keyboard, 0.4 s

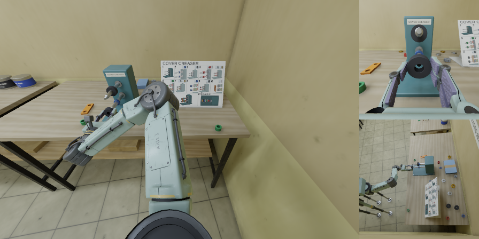R -368 379 498, -2 0 100, 100 1 2, 52. Base. Head -12 40. Camera 474, 0 64 76, 100 0 0

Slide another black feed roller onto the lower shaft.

> d1 w11 x10
